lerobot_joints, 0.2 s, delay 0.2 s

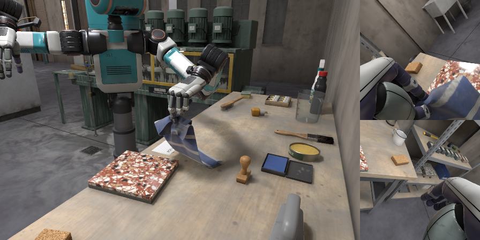R joints 100 92 -73 135 -98 81 -136, 379 -331 299, 0 0 -100, 100 0 0, 93, tips 15 -10 122, 21 103 119, 4 105 123, -13 105 119, -28 101 98. L joints 50 30 -23 87 76 -83 -36, 593 141 173, 9 -19 -98, -43 88 -21, 0, tips 16 -39 123, 24 -51 120, 9 -52 124, -8 -29 64, -17 -31 56. Torso joints 476. Camera 1238 -27 411, -90 25 -34, 27 96 0
{"right_j1.pos": 100.2, "right_j2.pos": 91.8, "right_j3.pos": -72.9, "right_j4.pos": 135.0, "right_j5.pos": -97.5, "right_j6.pos": 81.4, "right_j7.pos": -136.1, "right_grip.pos": 100, "right_thumb_x.pos": 14.8, "right_thumb_y.pos": -9.7, "right_thumb_z.pos": 122.0, "right_index_x.pos": 21.3, "right_index_y.pos": 103.4, "right_index_z.pos": 119.1, "right_middle_x.pos": 3.9, "right_middle_y.pos": 105.1, "right_middle_z.pos": 122.9, "right_ring_x.pos": -12.5, "right_ring_y.pos": 105.4, "right_ring_z.pos": 119.5, "right_little_x.pos": -28.4, "right_little_y.pos": 101.5, "right_little_z.pos": 98.4, "left_j1.pos": 49.9, "left_j2.pos": 29.9, "left_j3.pos": -22.7, "left_j4.pos": 86.6, "left_j5.pos": 75.6, "left_j6.pos": -82.8, "left_j7.pos": -35.7, "left_grip.pos": 0, "left_thumb_x.pos": 15.8, "left_thumb_y.pos": -39.0, "left_thumb_z.pos": 123.0, "left_index_x.pos": 23.8, "left_index_y.pos": -51.5, "left_index_z.pos": 120.2, "left_middle_x.pos": 8.5, "left_middle_y.pos": -51.8, "left_middle_z.pos": 124.3, "left_ring_x.pos": -7.5, "left_ring_y.pos": -29.0, "left_ring_z.pos": 64.0, "left_little_x.pos": -16.9, "left_little_y.pos": -30.9, "left_little_z.pos": 56.4, "t1.pos": 475.5}

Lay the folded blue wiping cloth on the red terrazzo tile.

{"right_j1.pos": 100.2, "right_j2.pos": 91.8, "right_j3.pos": -72.9, "right_j4.pos": 134.9, "right_j5.pos": -97.5, "right_j6.pos": 81.4, "right_j7.pos": -136.1, "right_grip.pos": 100, "right_thumb_x.pos": 14.8, "right_thumb_y.pos": -9.7, "right_thumb_z.pos": 122.0, "right_index_x.pos": 21.3, "right_index_y.pos": 103.4, "right_index_z.pos": 119.1, "right_middle_x.pos": 3.9, "right_middle_y.pos": 105.1, "right_middle_z.pos": 122.9, "right_ring_x.pos": -12.6, "right_ring_y.pos": 105.3, "right_ring_z.pos": 119.5, "right_little_x.pos": -28.4, "right_little_y.pos": 101.5, "right_little_z.pos": 98.4, "left_j1.pos": 53.4, "left_j2.pos": 20.0, "left_j3.pos": -27.5, "left_j4.pos": 77.1, "left_j5.pos": 72.9, "left_j6.pos": -77.8, "left_j7.pos": -40.6, "left_grip.pos": 1, "left_thumb_x.pos": 16.9, "left_thumb_y.pos": -58.5, "left_thumb_z.pos": 115.0, "left_index_x.pos": 22.1, "left_index_y.pos": -45.8, "left_index_z.pos": 118.3, "left_middle_x.pos": 5.6, "left_middle_y.pos": -41.6, "left_middle_z.pos": 119.0, "left_ring_x.pos": -7.8, "left_ring_y.pos": -29.2, "left_ring_z.pos": 62.8, "left_little_x.pos": -16.3, "left_little_y.pos": -31.0, "left_little_z.pos": 57.1, "t1.pos": 475.5}
